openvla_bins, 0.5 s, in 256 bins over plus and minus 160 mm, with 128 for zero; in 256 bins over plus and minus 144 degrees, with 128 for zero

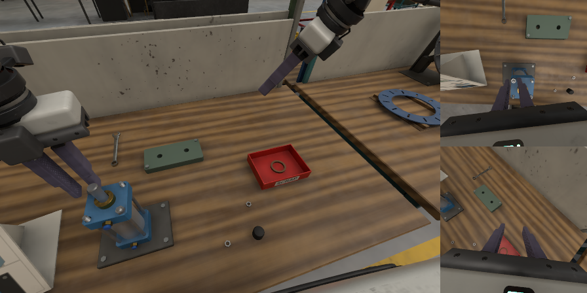R 126 -159 460, -42 38 83, 55 -62 56, 50. L -244 71 328, 0 67 74, 90 -33 30, 21. Base. Camera 494, 0 -67 -74

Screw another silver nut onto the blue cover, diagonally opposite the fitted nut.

128 128 128 128 128 128 99 128 134 134 128 95 92 42 128 128 128
